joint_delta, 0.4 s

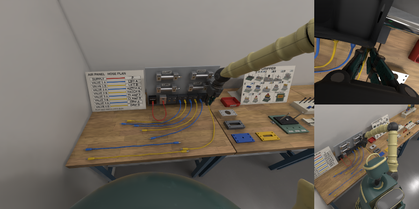R joints 140 25 11 104 -42 -38 15, 759 -314 86, 11 2 -99, 18 -98 0, 12. Torso joints 556. Head 6 43. Camera 133 8 610, 73 7 -68, 10 -100 0

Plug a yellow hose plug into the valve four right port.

R501502499501499502499514 E499500
